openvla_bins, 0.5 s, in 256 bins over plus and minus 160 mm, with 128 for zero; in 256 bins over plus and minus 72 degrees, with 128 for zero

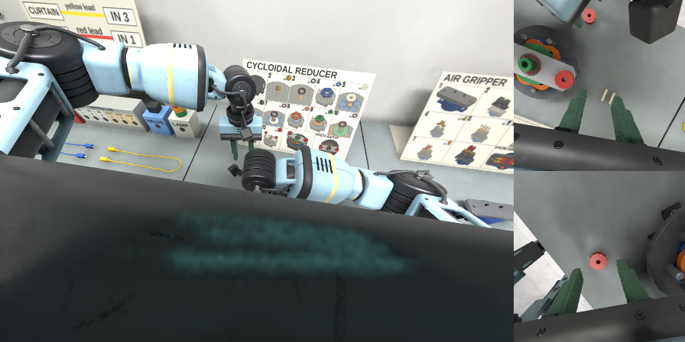R 6 113 557, 1 54 84, 45 -75 48, 48. L -42 -47 564, 0 70 71, -100 -1 1, 35. Base. Camera 1429, 0 -54 -84

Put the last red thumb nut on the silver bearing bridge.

128 128 128 128 128 128 110 116 125 129 122 110 98 81 128 128 128
